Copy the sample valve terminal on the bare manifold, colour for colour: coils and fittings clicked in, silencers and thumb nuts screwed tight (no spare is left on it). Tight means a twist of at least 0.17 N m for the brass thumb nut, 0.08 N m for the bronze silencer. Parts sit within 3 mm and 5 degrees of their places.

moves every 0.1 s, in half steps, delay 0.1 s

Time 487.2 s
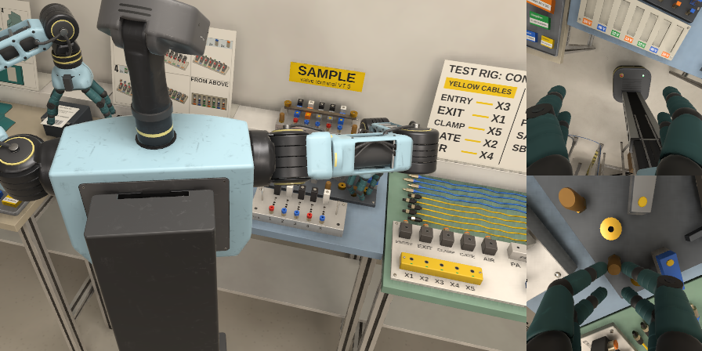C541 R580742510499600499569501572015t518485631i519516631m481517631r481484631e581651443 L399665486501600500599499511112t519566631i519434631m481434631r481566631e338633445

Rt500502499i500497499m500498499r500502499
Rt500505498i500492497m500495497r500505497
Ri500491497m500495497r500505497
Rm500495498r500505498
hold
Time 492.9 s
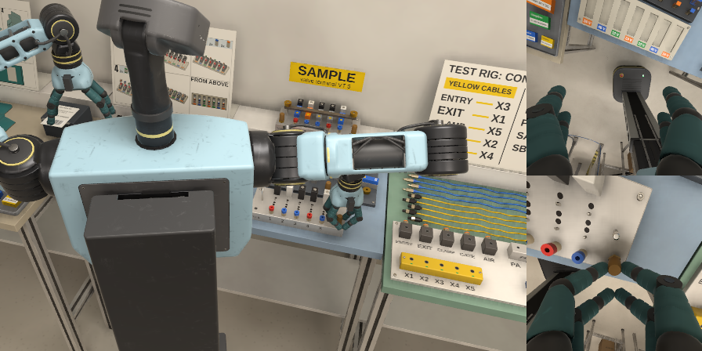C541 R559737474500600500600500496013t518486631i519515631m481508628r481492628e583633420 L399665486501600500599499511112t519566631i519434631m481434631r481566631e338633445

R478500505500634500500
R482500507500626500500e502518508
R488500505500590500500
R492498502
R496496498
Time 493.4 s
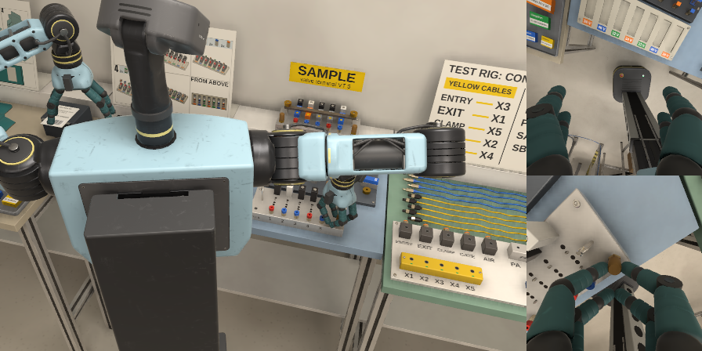C541 R556737476500600501562500421013t518486631i519515631m481508628r481492628e583635422 L399665486501600500599499511112t519566631i519434631m481434631r481566631e338633445

R498494496
R500494496
hold
hold
R498496498500502500500t500504498i500495498
R500496498500494500500t500502499i500498499
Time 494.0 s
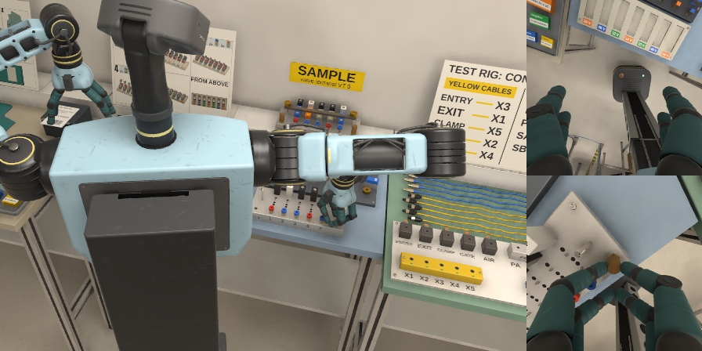C541 R556737476500600500559500420013t518485631i519514631m481508628r481492628e583635421 L399665486501600500599499511112t519566631i519434631m481434631r481566631e338633445

R506496494500454500500t500499500i500501500m500501500r500499500
R511498487502406500500t500497500i500503500m500503500r500497500
R517500487502372500500t500495500i500504500m500505500r500495500
R519500489502358500500e497490490
R522500495500354498500i500502500m500505501r500495501
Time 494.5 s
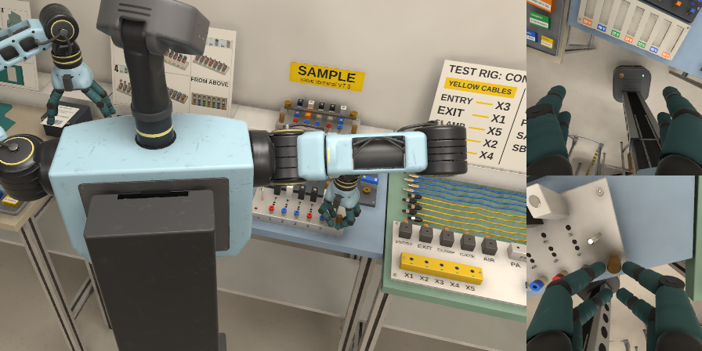C541 R558737475499600500592501462020t518482631i519518631m481511628r481489628e583634421 L399665486501600500599499511112t519566631i519434631m481434631r481566631e338633445

R522498499500354498500m500506502r500494502
R522498505500354498500m500506502r500494502
R519498509500354500500m500505502r500495502
R517500513500354500500
R513500515500362500500t500505500i500495500m500497501r500503501e502506506
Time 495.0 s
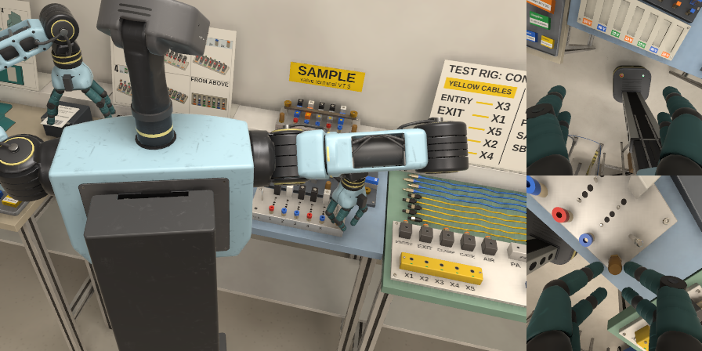C541 R563737475500600500576500564023t518480631i519519631m481518630r481482630e583632421 L399665486501600500599499511112t519566631i519434631m481434631r481566631e338633445

R509500511500402500500
R502498506500454500500t500505500m500496500
R496498494500530500500t500506498i500491497m500491497r500509497
R491498485500590500500t500510496i500485494m500485494r500515494
R485500481500628500500t500508496i500487494m500488495r500512495
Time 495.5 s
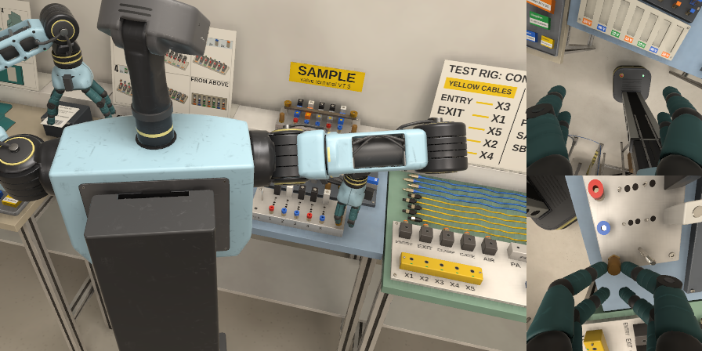C541 R564737477500600500545500589013t518485631i519515631m481512630r481489630e583633422 L399665486501600500599499511112t519566631i519434631m481434631r481566631e338633445

R481500481500642500500t500508497i500487495m500493497
R479498485500646500500t500506498i500489496m500497499r500503499e500506494
R475498489500646500500e502508494
R476498493500646500500m500498499r500502499e502512498
R474498500500646500500i500490497m500498500e502516504
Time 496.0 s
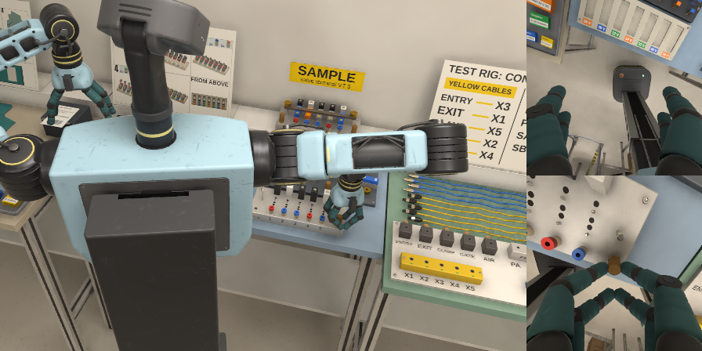C541 R560737474500600500600500505012t518486630i519515631m481507628r481493628e583633420 L399665486501600500599499511112t519566631i519434631m481434631r481566631e338633445

R476498503500646500500t500505499i500491497m500499500r500501500
R478498507500638500500t500503499i500493498
R486498505500600500500t500501499i500498499m500500499r500501500
R494500500500546500500t500499500i500501500m500501500r500499500
R504500494500470500500t500497500i500504500m500503500r500497500
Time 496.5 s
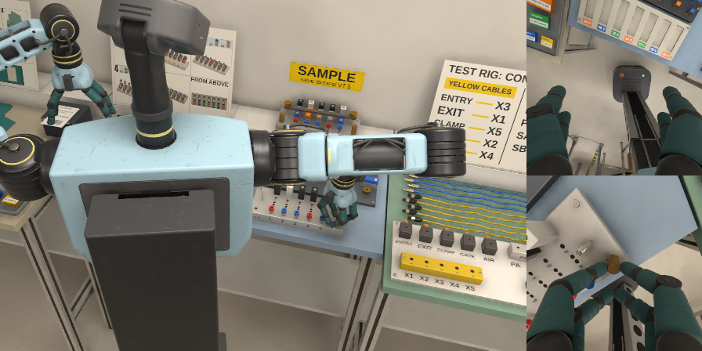C541 R556737476500600500562500421014t518485631i519515631m481507628r481493629e583635421 L399665486501600500599499511112t519566631i519434631m481434631r481566631e338633445

R511500489502410500500t500497500i500505500m500504500r500496500
R517498489502372500500i500503500
R522498493500358500500t500499500m500505501r500495501e498492494
R524498497500354500500m500506501r500494501e498496496
R522498499500354500500t500499500i500501500m500506502r500493502e500492494
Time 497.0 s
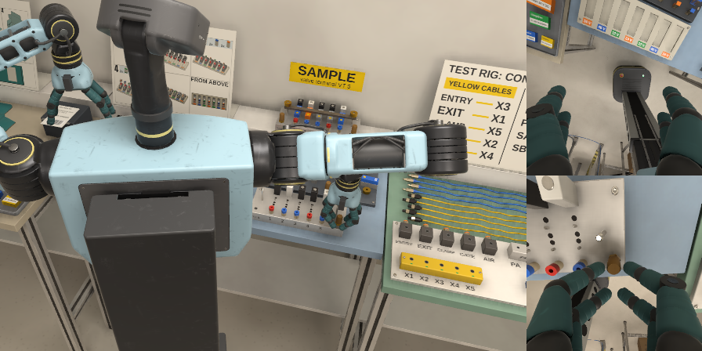C541 R559737474500600500598500482021t518482631i519519631m481512629r481488629e583633420 L399665486501600500599499511112t519566631i519434631m481434631r481566631e338633445

R520498503500354500500m500505502e500494498
R518498507500354500500m500504501r500496501
R515498511500354498500m500503501
R513498515502360498500t500504500i500495500m500496500r500504500
R507500512500400500500m500496500r500504500
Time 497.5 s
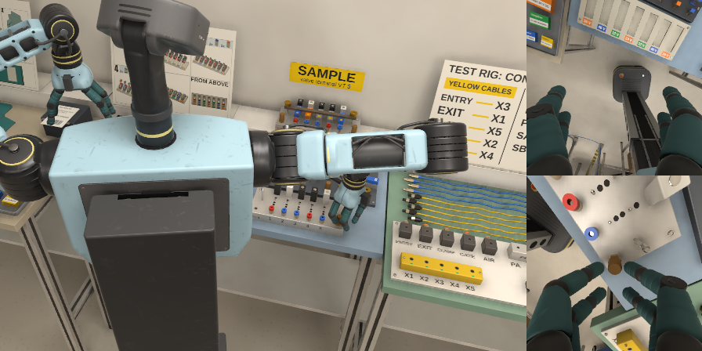C541 R563737476500600500561500579023t518481631i519519631m481519631r481482631e583632421 L399665486501600500599499511112t519566631i519434631m481434631r481566631e338633445

R504500504500454500500t500504500m500496500
R498500492500530500500t500503499i500495498m500496499r500504499
R491498485500592500500t500508497i500487495m500488495r500512495
R485498481500630500500t500513494i500479490m500480491r500520491e499502490
R481498481500642500500r500517492e499506490
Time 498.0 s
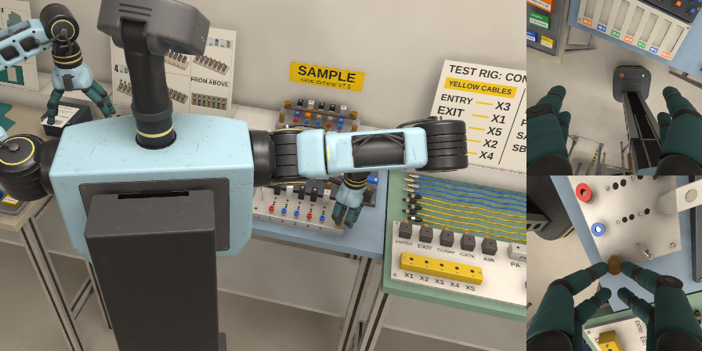C541 R564737476500600500561500579013t518486630i519515631m481509628r481491628e583632421 L399665486501600500599499511112t519566631i519434631m481434631r481566631e338633445

R477498485500646500500i500480491m500489495r500511495e501506490
R475498489500646500500t500510496i500482492m500491496r500509496e502510494
R476498495500646500500t500509497i500482493r500508497e502510500
R476498501502646500500i500483493m500492497r500507497
R476498505502646500500t500508497i500484494m500493497
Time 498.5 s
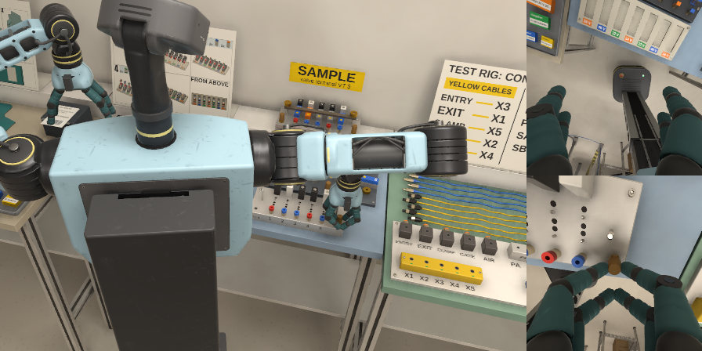C541 R559737474500600500598500483012t518487630i519514630m481506628r481494628e583633420 L399666486501600500599499511112t519566631i519434631m481434631r481566631e338633445

R479498509502638502500t500506498i500489496m500495498r500505498
R484498507500598502500t500502499i500496499m500498499r500502499
R492498502500546502500t500499500i500501500m500501500r500499500
R502498494500470500500t500497500i500503500m500503500r500497500
R509498489500410500500t500497500i500504500m500503500r500497500
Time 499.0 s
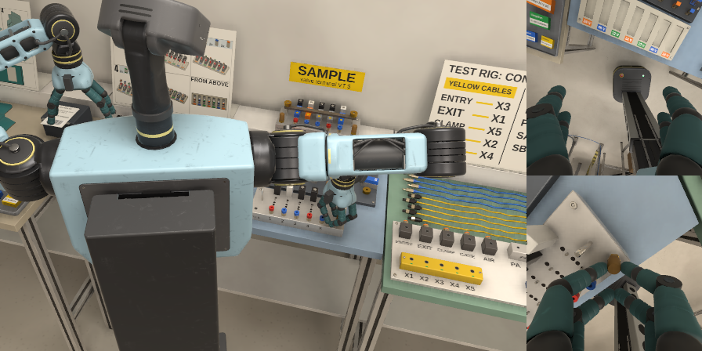C541 R556737476499600501561501421015t518485630i519515631m481507628r481493628e583635422 L399665486501600500599499511112t519566631i519434631m481434631r481566631e338633445

R515498487500372498500e498492494
R519500491500358500500t500499500m500506501r500494501e499492490
R522500495500354500500t500499500m500507502r500493502
R524500499500354500500m500508502r500492502
R522500503502354500500t500499501i500501500m500506502r500494502
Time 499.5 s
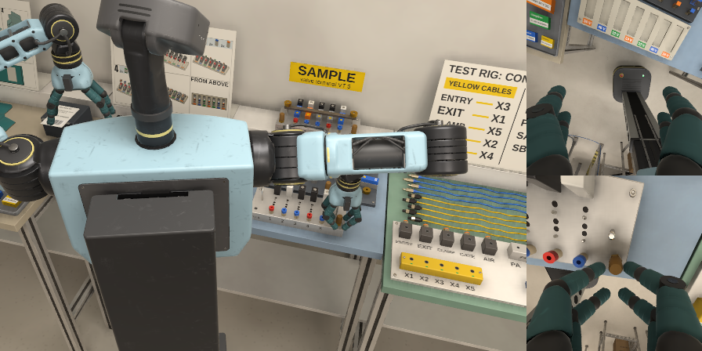C541 R559737474499600500600501504021t518482630i519519631m481514629r481486629e583633420 L399665486501600500599499511112t519566631i519434631m481434631r481566631e338633445

R520498507502354500500t500499501m500504501
R517498511500354500500e500500508
R515498513500362498500r500498500e501508510
R509498510500402498500r500499500
R504498506500448500500m500501500
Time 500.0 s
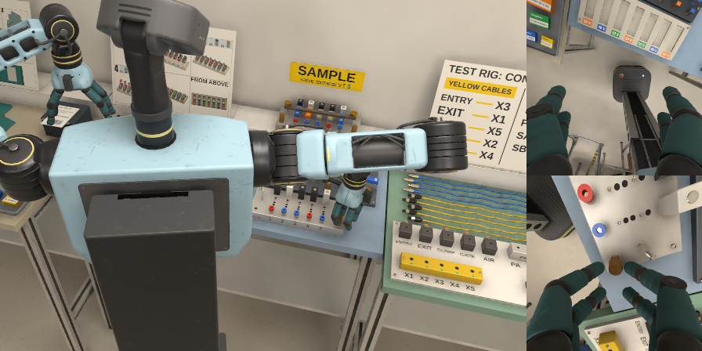C541 R564737476500600500545500589023t518481631i519520631m481519631r481481631e583632421 L399665486501600500599499511112t519566631i519434631m481434631r481566631e338633445

hold
hold
hold
Rt500505500i500495500m500496500r500504500
R498500498502506498500
R496500492502546498500i500495500r500504500
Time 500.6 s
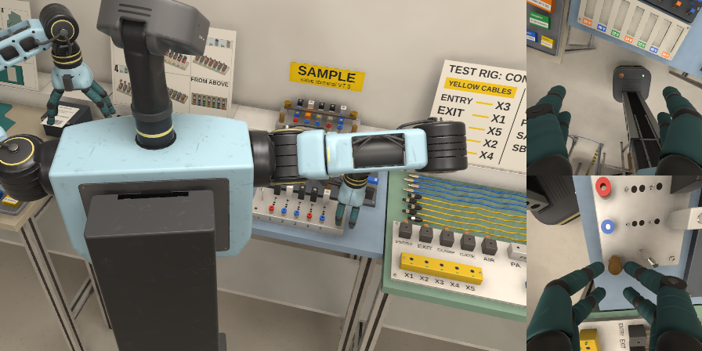C541 R564737477500600500532501595021t518482631i519519631m481519631r481481631e583632422 L399665486501600500599499511112t519566631i519434631m481434631r481566631e338633445

R491500485500594500500t500502499i500497499
R487500481500630502500t500507497i500490496m500491497r500509497
R483500483500642502500t500511495i500483492m500485493r500515493e500504492
R479498487500646500500m500486494e501508490
R477498491500646500500t500510496i500484493r500509496
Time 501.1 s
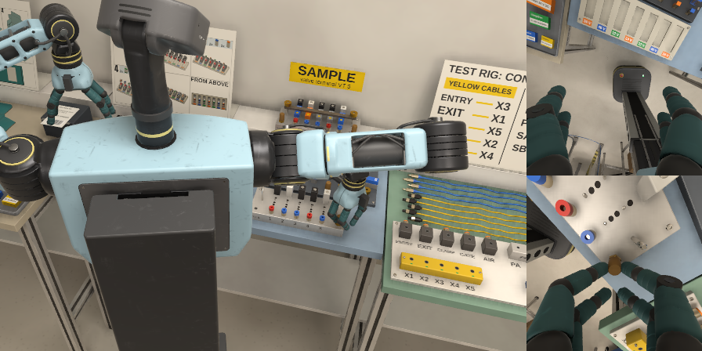C541 R562737475500600500583500556012t518487630i519515631m481509628r481491628e583632421 L399665486501600500599499511112t519566631i519434631m481434631r481566631e338633445

R476498497500646500500i500485494m500495498r500505498
R476498501500646500500t500509497
R478498505500646500500i500486495m500496499r500504499
R481498509502638500500t500507498i500489496m500497499r500503499
R486498507502600500500t500502499i500496499m500499500r500501500
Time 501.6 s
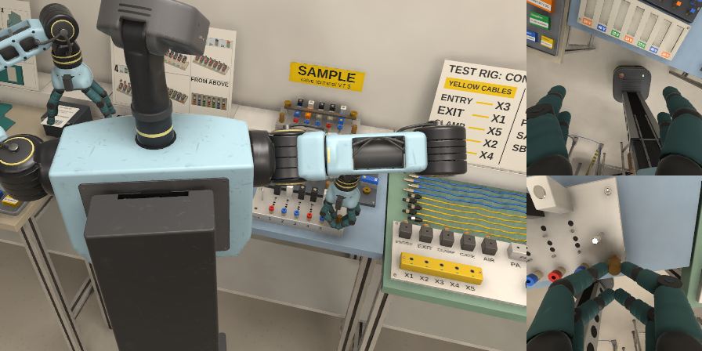C541 R557737475500600500588500452012t518487630i519514630m481507627r481494627e583634421 L399665486501600500599499511112t519566631i519434631m481434631r481566631e338633445

R492500502502546500500t500499500i500501500m500501500r500499500
R502500494500470500500t500497500i500503500m500503500r500497500e500500498
R509500489500410500500t500497500i500504500m500503500r500497500
R517500487500372500500
R521498489500358500500i500501500m500504501r500496501e497490490
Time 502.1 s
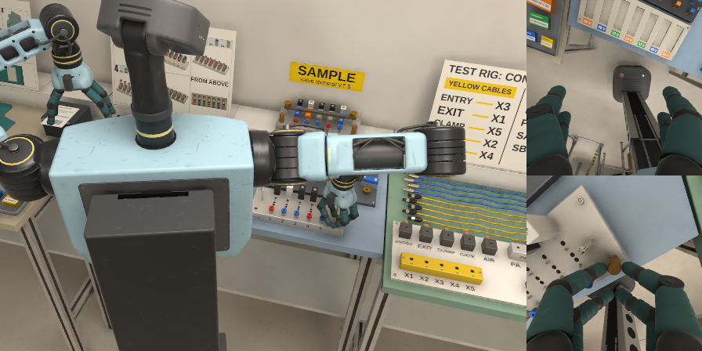C541 R556738476500600501576500435018t518484631i519517631m481509628r481491628e583635421 L399665486501600500599499511112t519566631i519434631m481434631r481566631e338633445

R524498493500354500500t500499500i500501500m500506502r500493502e498492492
R524498499500354500500t500498500m500507502r500492502e498494498
R522498505500354500500m500506502r500493502e500494500
R521498509500354498500m500505501
R517498513500354498500m500503501r500497501
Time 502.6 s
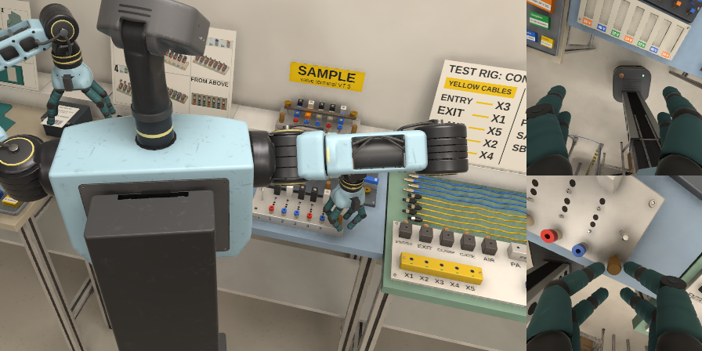C541 R561738474499600500593501536022t518481631i519519631m481516630r481484630e583632420 L399665486501600500599499511112t519566631i519434631m481434631r481566631e338633445

R513500513500360498500t500504500i500496500m500498501r500503501
R509500510500400500500r500503501
R502500502500454500500t500504500i500496500r500504500
R496498492500530500500i500495499m500496499r500504499
R489498485500592500500t501508496i500486494m500486494r500514494e500500492
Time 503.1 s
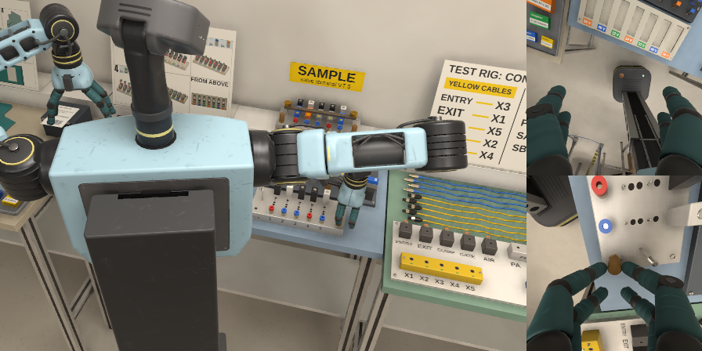C541 R565738477500600500534500594016t518484631i519516631m481516631r481484631e583632422 L399665486501600500599499511112t519566631i519434631m481434631r481566631e338633445

R485498481500630500500t501513494i500478490m500479490r500521490e499502490
R481500483500642500500m500483492r500517492e501504488
R479498487502646500500t500511496m500489495r500511495e500508494
R475498491502646500500i500481491r500510495
R476498497502646500500i500481492m500491496r500509496
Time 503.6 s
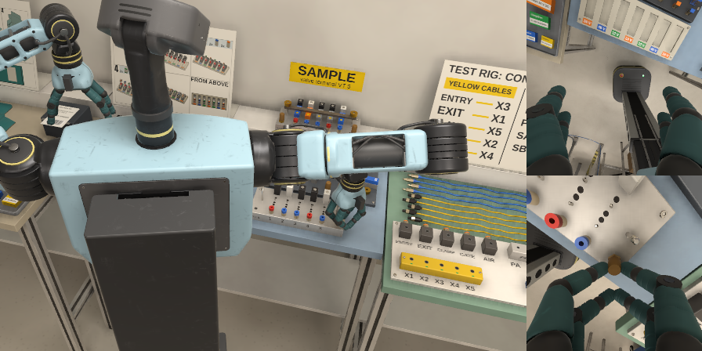C541 R561738474500600500593500536011t519487630i519514630m481506627r481495627e583633420 L399665486501600500599499511112t519566631i519434631m481434631r481566631e338633445

R476500501500646502500t500510496i500483492
R478500507500646502500i500483493m500492497r500508497
R481498509500638502500t500507498i500488496m500494498r500505498
R487498509500600500500t500502499i500496499m500498499r500502499
R494498504500546500500t500499500i500501500m500501500r500499500
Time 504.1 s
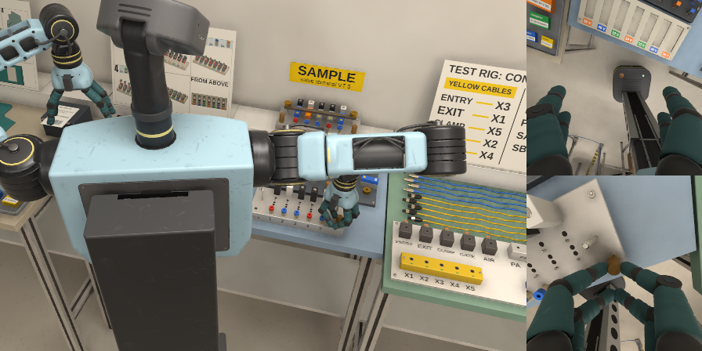C541 R556738476500600500576501435012t519486630i519514630m481506628r481494628e583635422 L399665486501600500599499511112t519566631i519434631m481434631r481566631e338633445

R504498496500470500500t500497500i500503500m500503500r500497500e500502496
R511498489500410500500t500497500i500503500m500503500
R517498485500372500500
R521498487502358500500m500504501r500495501
R522498493502354500500i500501500m500507502r500493502e498490492
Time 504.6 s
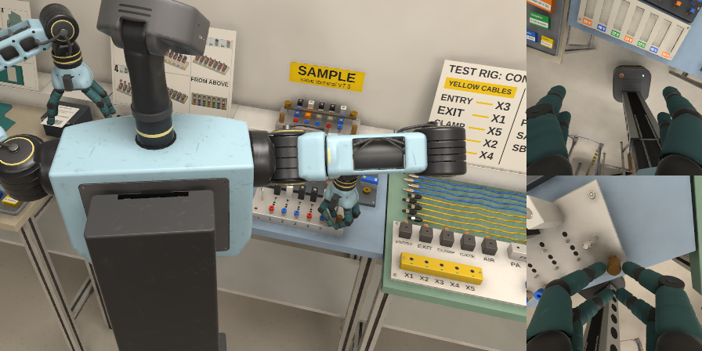C541 R557738475500600500588500452019t519483630i519517631m481509628r481491628e583634421 L399665486501600500599499511112t519566631i519434631m481434631r481566631e338633445

R522498499500354500500t500499501i500501500m500508502r500492502e500492494
R520500505500354498500i500501500m500507502r500493502e500498502
R520500507500354498500t500499501i500501500e500498504
R517498513500354498500t500499500m500503501r500497501
R513498515500360500500t500505500i500495500m500496501r500503501
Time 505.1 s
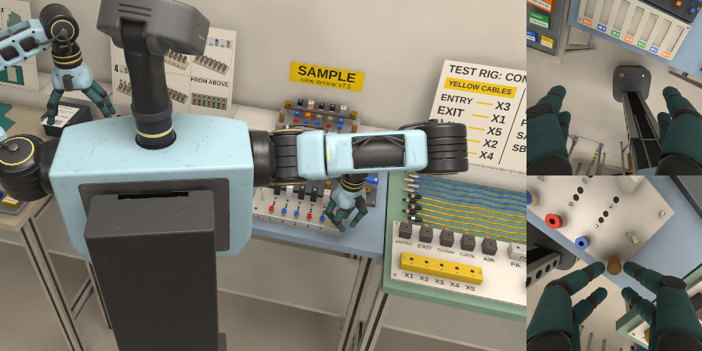C541 R562738475500600500583500555021t519481631i519519631m481518630r481482630e583632420 L399665486501600500599499511112t519566631i519434631m481434631r481566631e338633445

R507498510500400500500t500505500i500495500m500496500
R502498504500454500500t500501500i500499500m500499500r500501500
R496500492500530500500t500505498i500490497m500491497r500509497
R491500485500590500500t500511496i500482493m500483493r500517493
R485500481500630500500t500513495i500480491m500481492r500519492e500502492
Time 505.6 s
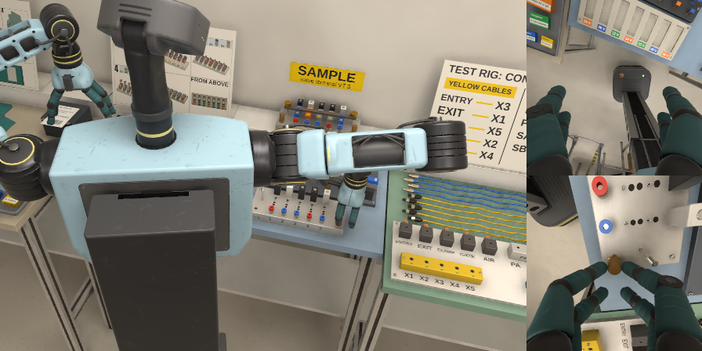C541 R564737477500600500539500592015t518485631i519516631m481515631r481485631e583632422 L399665486501600500599499511112t519566631i519434631m481434631r481566631e338633445

R481498483500642500500m500487494e500506492
R477498487500646500500t500509496i500484493m500494497r500507497e502508492
R475498491500646500500t500507498i500487495m500497499r500503499
R476498497500646500500t500505498i500489496m500499499r500501499
R476498501502646500500t500505499i500491497m500499500r500501500
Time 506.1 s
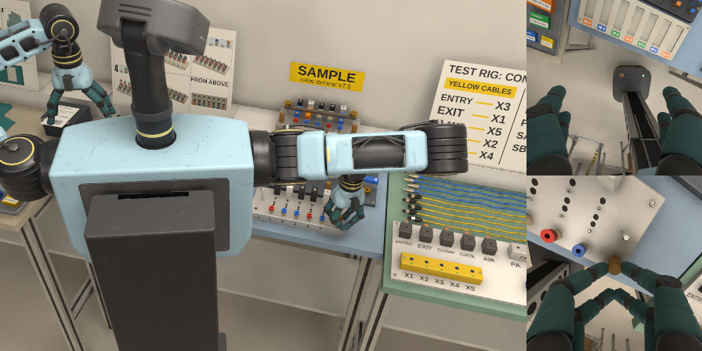C541 R560738474500600500599500515012t518487630i519514631m481506628r481494628e583633420 L399665486501600500599499511112t519566631i519434631m481434631r481566631e338633445

R478498505502646500500t500504498i500492497m500501500r500499500
R481498509502640500500t500503499i500494498
R486498507500600502500t500501500i500498500
R494498502500546502500t500499500i500501500
R504498494500470500500t500497500i500503500m500503500r500497500e500502494
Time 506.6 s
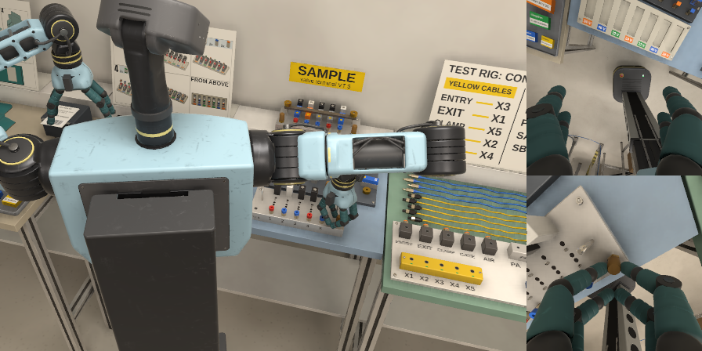C541 R556738476500600501565500424014t518485631i519515631m481508628r481492628e583635422 L399665486501600500599499511112t519566631i519434631m481434631r481566631e338633445

R511500489500410500500t500496499i500504499m500504500r500496500
R517500489500370500500i500503500
R521498491500358500500t500499500m500505501r500495501
R524498495502354498500i500501500m500506502r500494502
R524498499500354500500t500500501i500501500m500506502r500494502e498496498
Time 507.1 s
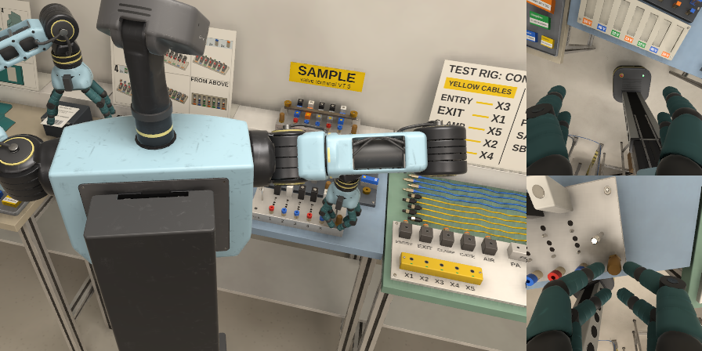C541 R558738475499600500596501472021t518481630i519518631m481512628r481488628e583634421 L399665486501600500599499511112t519566631i519434631m481434631r481566631e338633445

R520498505500354500500m500505502r500495502
R521498509500354500500t500499500m500504501r500496501
R517498513500354500500
R513500513500362498500
R507500512500402498500
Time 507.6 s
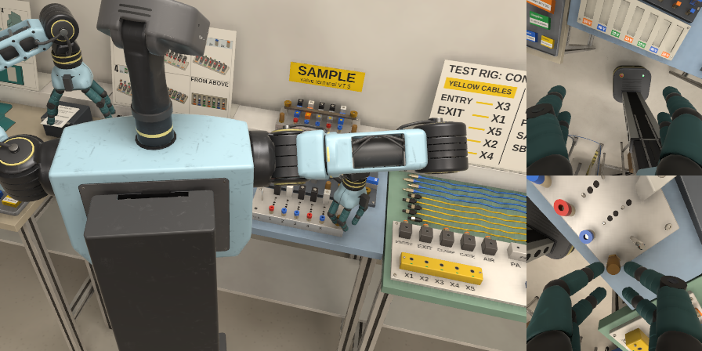C541 R563737475500600500569500572023t518481631i519519631m481518631r481481631e583632421 L399665486501600500599499511112t519566631i519434631m481434631r481566631e338633445

R502498506500448500500
R500498500
hold
hold
R500498498502500500500t500504500i500495500m500496500r500504500
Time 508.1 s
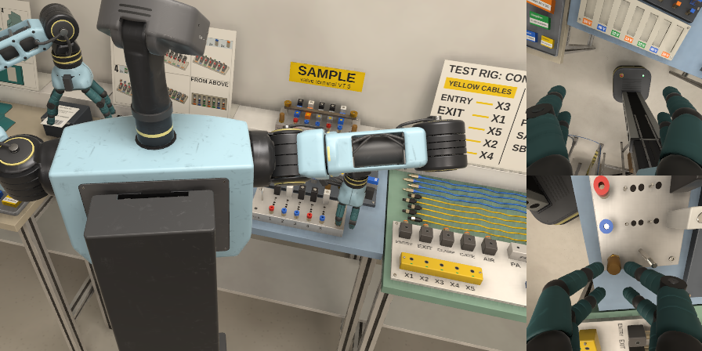C541 R565737477500600500532500595023t518480631i519519631m481519631r481481631e583632422 L399665486501600500599499511112t519566631i519434631m481434631r481566631e338633445

R498500496502506500500
R495500490500546500500t500504500r500504500e500506494
R491500485500594500500t500502499i500496499m500496499r500504499e500504492
R485500483500630500500t500509497i500486494m500487495r500514495e500506492
R481500483500642500500t500515493i500477488m500478489r500522489e501502490
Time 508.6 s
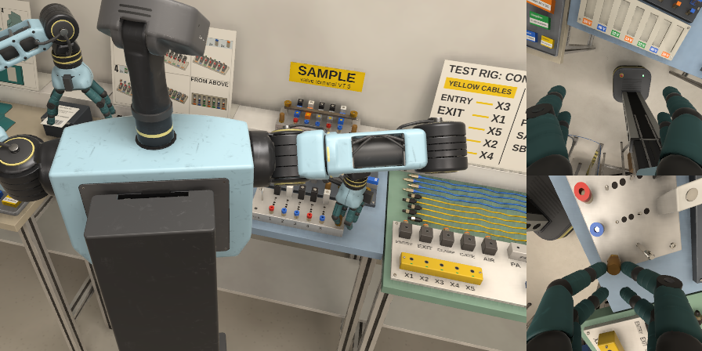C541 R564738476500600500561500579015t518484630i519515631m481514630r481486630e583632421 L399665486501600500599499511112t519566631i519434631m481434631r481566631e338633445

R477500487500646500500t500516493i500476488m500479489r500521489
R475498491500646500500i500477489m500486493r500514493
R474498496500646500500t501513495i500479491m500488495r500512495
R474498500502646500500t501512495i500480491m500489495r500511495
R476498505502646502500i500481491m500490495r500510495
